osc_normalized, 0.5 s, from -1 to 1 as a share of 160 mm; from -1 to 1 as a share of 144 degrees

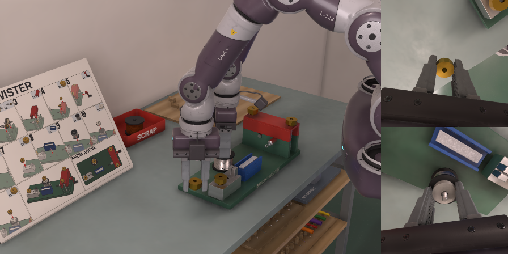R 434 -81 67, 0 0 -100, -26 97 0, 37. L 448 171 108, 0 1 -100, -96 -28 0, 28. Base. Camera 194 1313 790, 21 -88 -43, -97 -23 2

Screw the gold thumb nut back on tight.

[0.000, 0.000, 0.000, 0.001, 0.001, 0.000, -0.19, 0.000, 0.000, 0.000, 0.000, 0.000, 0.000, 0.60, 0.000, 0.000, 0.000]
